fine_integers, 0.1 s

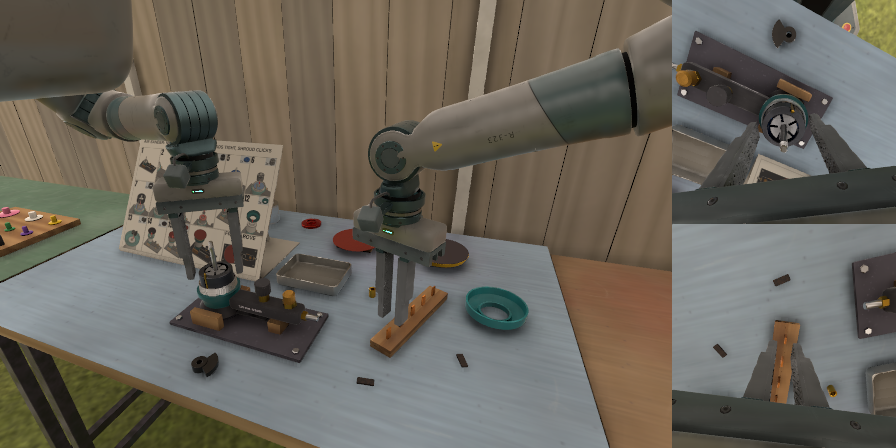R 348 -279 64, 0 0 -100, 33 94 0, 20. L 307 34 102, 0 0 -100, -57 82 0, 70. Base. Camera -105 -379 431, 83 36 -42, 39 -92 -2
34823,-27920,6395,-5236,-30941,7,2031,30685,3360,10208,-9464,29952,79,7050,0,0,0

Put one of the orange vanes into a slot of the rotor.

34825,-27925,6393,-5235,-30941,19,2031,30721,3336,13142,-9596,29917,98,7047,-2,4,0
